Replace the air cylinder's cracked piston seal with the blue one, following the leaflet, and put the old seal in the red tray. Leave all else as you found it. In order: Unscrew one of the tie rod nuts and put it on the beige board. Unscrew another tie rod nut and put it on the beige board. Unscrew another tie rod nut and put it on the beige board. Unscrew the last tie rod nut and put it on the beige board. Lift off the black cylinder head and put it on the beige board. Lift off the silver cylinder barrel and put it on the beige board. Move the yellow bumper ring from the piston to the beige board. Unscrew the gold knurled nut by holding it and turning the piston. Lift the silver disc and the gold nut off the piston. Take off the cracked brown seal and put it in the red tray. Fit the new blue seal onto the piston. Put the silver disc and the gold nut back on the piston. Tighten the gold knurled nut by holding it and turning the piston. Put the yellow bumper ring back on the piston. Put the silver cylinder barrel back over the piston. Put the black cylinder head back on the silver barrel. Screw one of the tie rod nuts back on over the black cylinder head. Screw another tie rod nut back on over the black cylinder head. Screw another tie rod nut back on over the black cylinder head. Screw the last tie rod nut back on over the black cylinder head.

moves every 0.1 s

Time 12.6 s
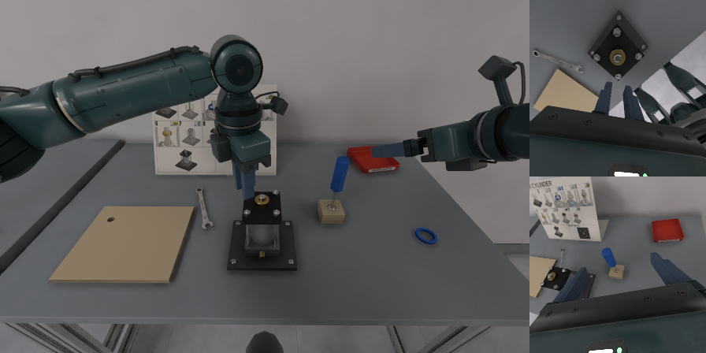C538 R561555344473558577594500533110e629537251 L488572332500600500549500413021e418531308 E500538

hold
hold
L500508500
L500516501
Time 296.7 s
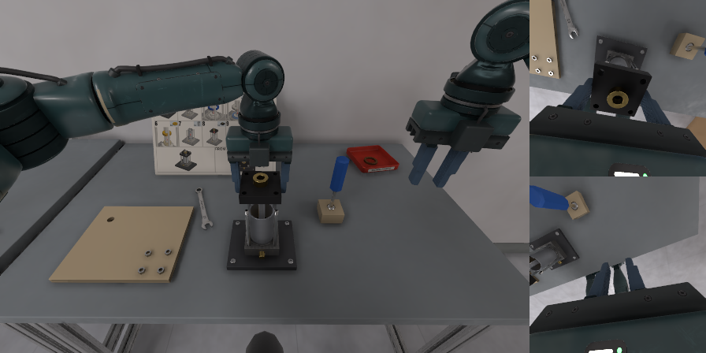C538 R566562326500600499598500482028e618531277 L495578339500600499600500499079e426527310 E500538

hold
hold
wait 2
L501503500
L502507499
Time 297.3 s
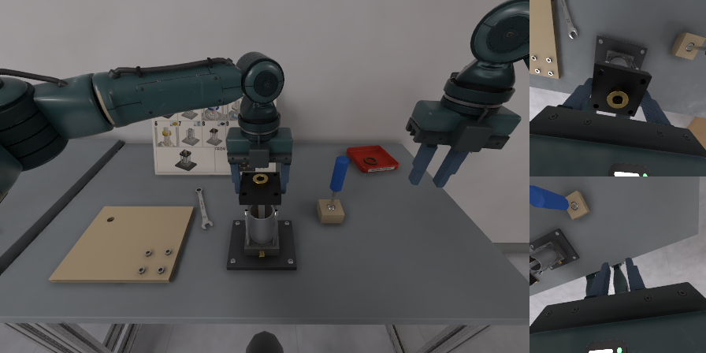C538 R566562326500600499598500482028e618531277 L495578339500600500600500499079e426528310 E500538

L502509499
L501508500
L500508500
L500508500
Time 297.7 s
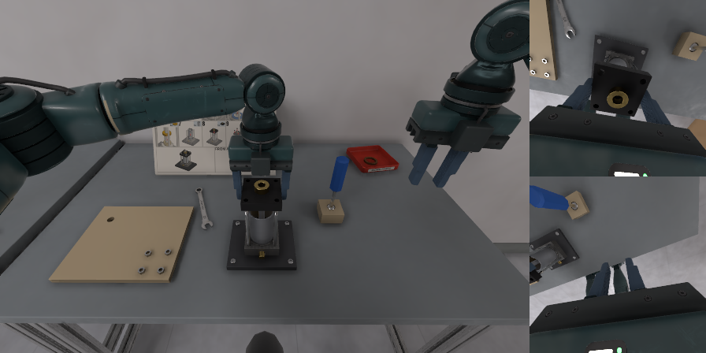C538 R566562326500600499598500482028e618531277 L496583339500600499600500498079e426530310 E500538

L500507500
L500506499
L500504499
hold
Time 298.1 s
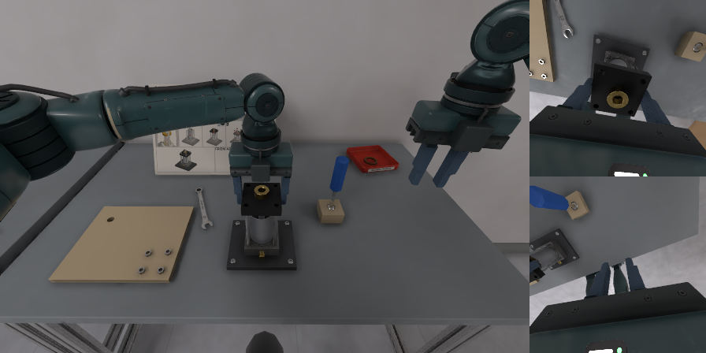C538 R566562326500600499598500482028e618531277 L496586339500600500600500499079e426532310 E500538

hold
hold
L500503500
L500508500
L500511500
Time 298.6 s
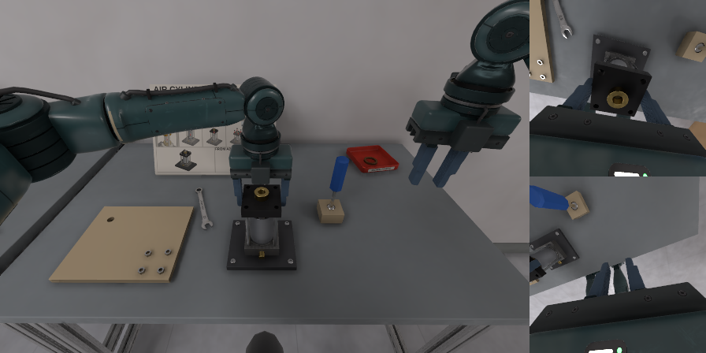C538 R566562326500600499598500482028e618531277 L496587339500600500600500499079e426533310 E500538

L500511500
L500509500
L500506500e500500500
L500502500
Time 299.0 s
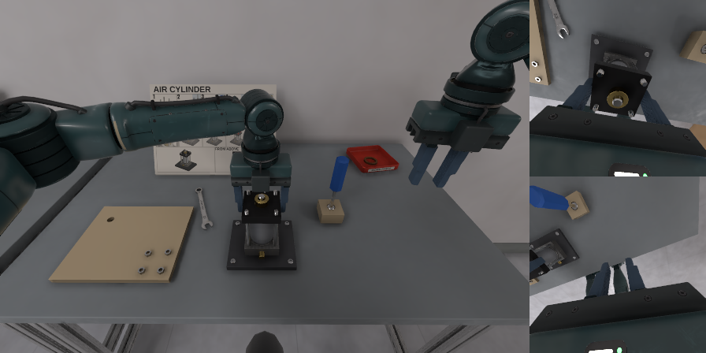C538 R566562326500600499598500482028e618531277 L496592339500600499600500499079e426535311 E500538

hold
hold
hold
L500500500500500500518
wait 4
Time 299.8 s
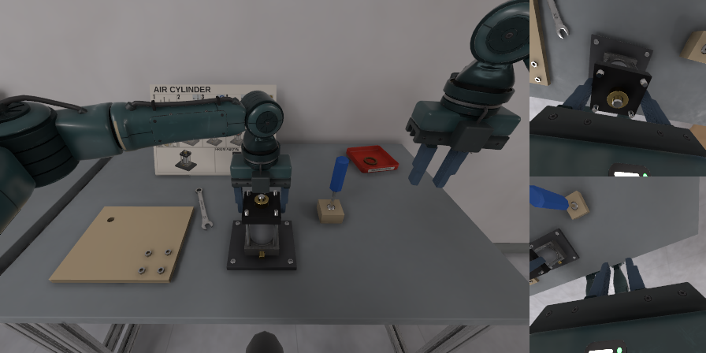C538 R566562326500600499598500482028e618531277 L496592339500600500600500499079e426535311 E500538

hold
hold
hold
L500498499
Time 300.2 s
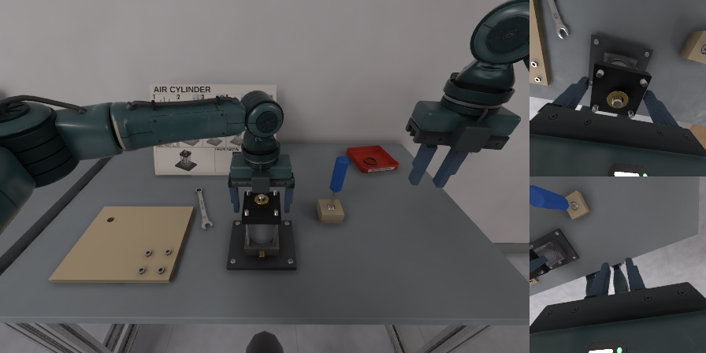C538 R566562326500600499598500482028e618531277 L496592339500600500600500498097e426534311 E500538

L500489499
L500478500
L498469500500498500500
L493466499500495500490
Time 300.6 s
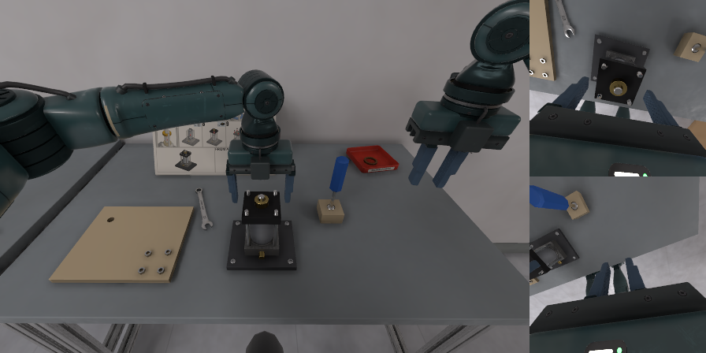C538 R566562326500600499598500482028e618531277 L495582339500600500600500500097e426531310 E500538

L478475498500483500500e480484493
L463487496500469500477
L452499494500458500500
L447506493500452500481
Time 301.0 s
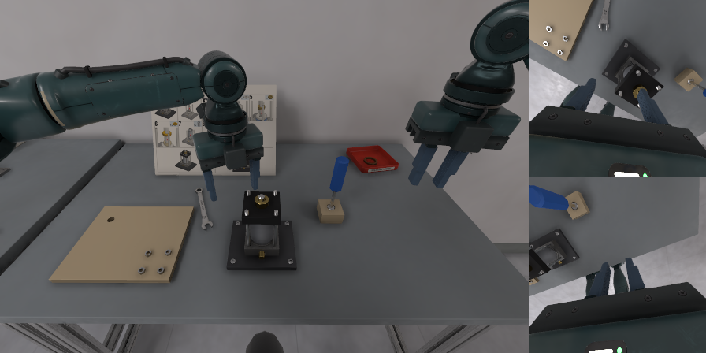C538 R566562326499600499598500482028e618531277 L479578337501600500589499546070e413527306 E500538

L449517493499450500500e457504481
L454526495499450500482
L457534494499449501500
L458540492499449501483
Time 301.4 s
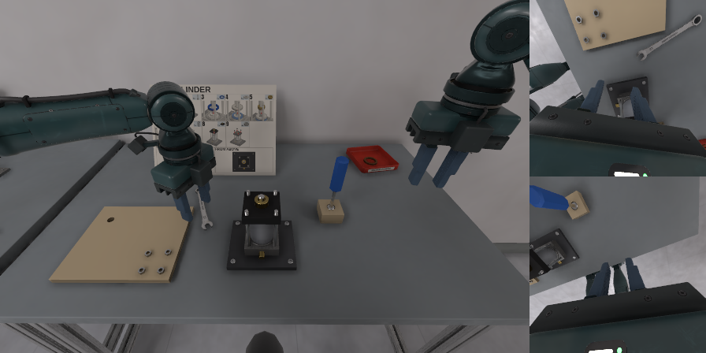C538 R566562326499600499598500482028e618531277 L460589335500600500536500593043e396531298 E500538

L460544492500450500500e471518480
L462545493500451500487e473516479
L466541495500455500500e479516482
L472534497500463500496e485513486
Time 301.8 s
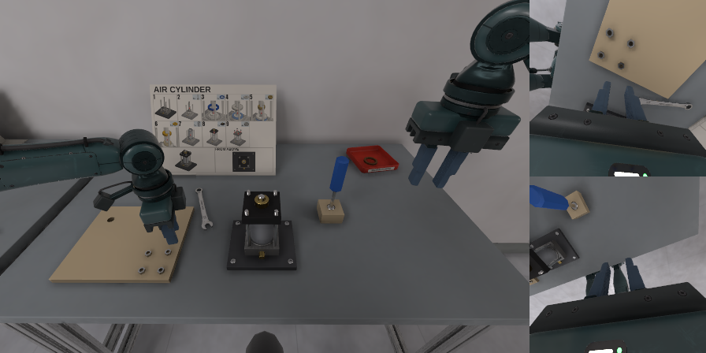C538 R566562326500600499598500482028e618531277 L445607332500600500470500595022e385538290 E500538

L480523499500474500500
L488514499500484500500
L494506499500492500500
hold
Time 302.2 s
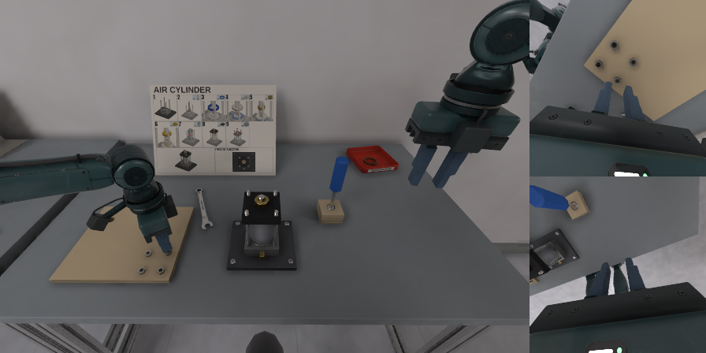C538 R566562326500600499598500482028e618531277 L440612332501600500451500587022e382541287 E500538

hold
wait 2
L499510499500501500500
L499519497
L499521497
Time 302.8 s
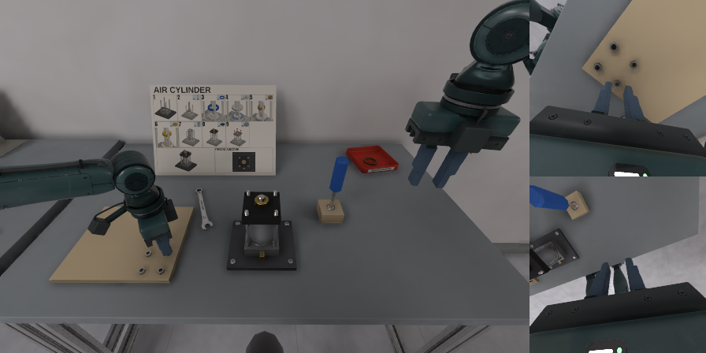C538 R566562326500600499598500482028e618531277 L440616331500600500451500587022e382542287 E500538

L500515499
L500508500
L500504501
hold
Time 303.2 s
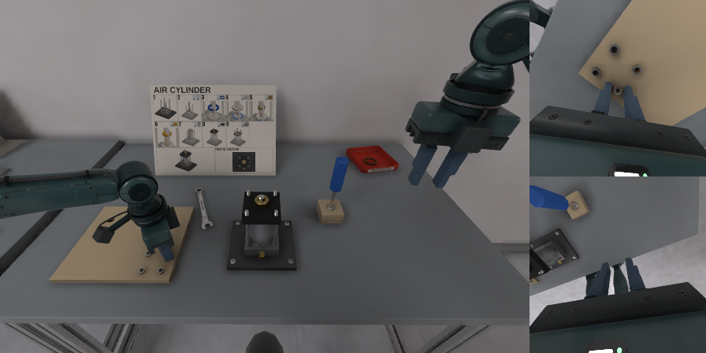C538 R566562326500600500598500482028e618531277 L440620331500600500451500587022e382544287 E500538

L500501501500500500478
hold
hold
hold
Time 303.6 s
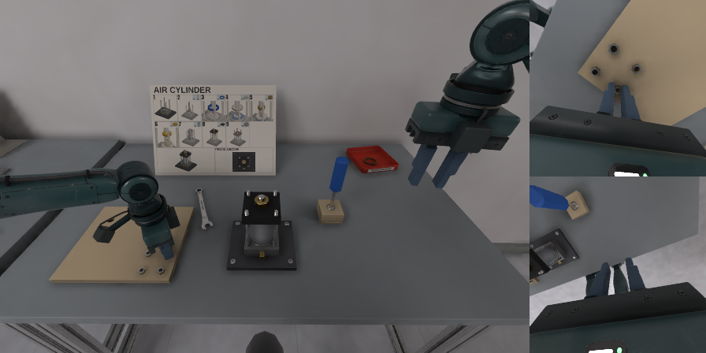C538 R566562326500600499598500482028e618531277 L440620331500600500451500587012e383544287 E500538

hold
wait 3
L500490500
L502478500500498500500
L509464501500486500500
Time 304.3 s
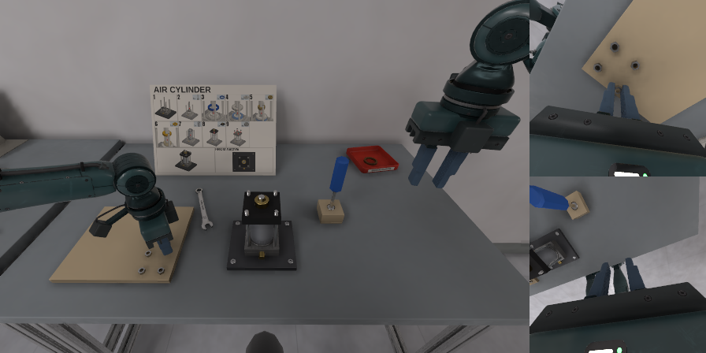C538 R566562326500600499598500482028e618531277 L440614331501600500449500586012e382543287 E500538

L518458500500473500500e507482507
L526459500500462500500e514480513
L530465498499456500500
L532469497499453500500
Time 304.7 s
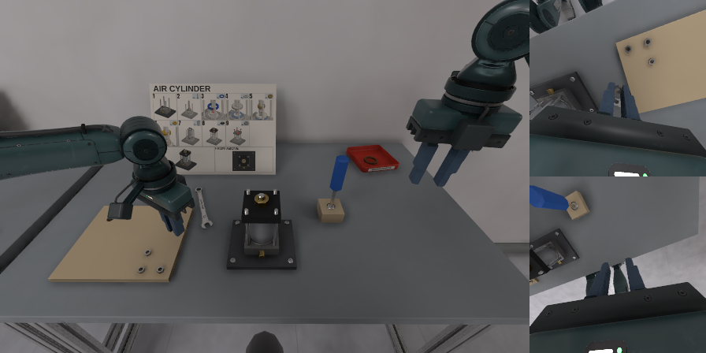C538 R566561326500600499598500482028e617531277 L451597331500600500411500546012e387535291 E500538

L534471497500452500500
L534471498500452500500e523482516
L533470500500453500500e524481515
L532471502500452500500e526481514
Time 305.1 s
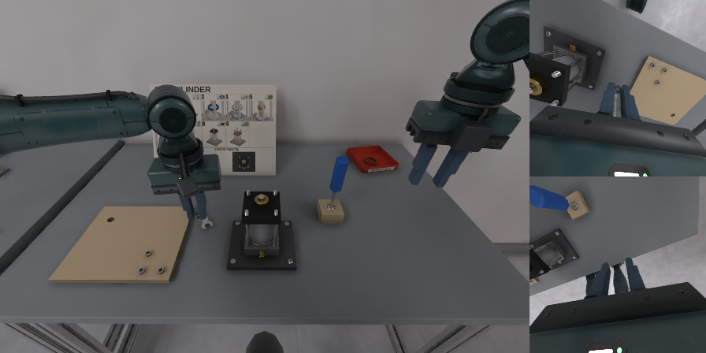C538 R566562326500600499598500482028e618531277 L465586330499600500402500479012e396528298 E500538

L534476502500452499500e527483513
L537484502500452499500e530485513
L540491503500453500500
L538499503500457500500
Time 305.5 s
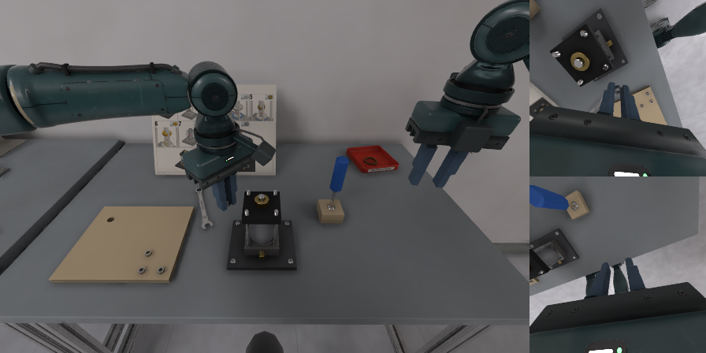C538 R566562326500600499598500482028e618531277 L481579331499600500437499422012e409522303 E500538

L533504503501464500500
L520509501501478500500
L508511501500490499500
L501508500
